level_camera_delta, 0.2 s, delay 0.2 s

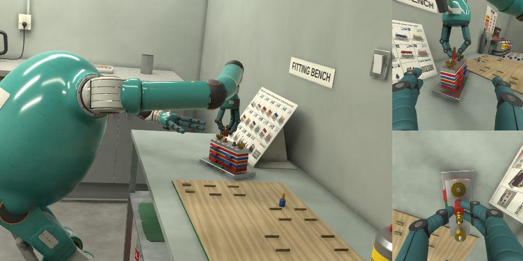R 162 433 1809, 0 100 0, 80 0 61, 9, tips 0 -14 145, 12 12 146, -12 13 146. L 32 454 1877, 84 9 -53, -54 0 -84, 126, tips 0 75 145, 12 -74 147, -12 -74 147. Base. Camera 583, 3 24 97, 99 -11 0

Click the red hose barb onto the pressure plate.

R500505500500500500491t500506498i500497499m500495498 L500500500 B500500500
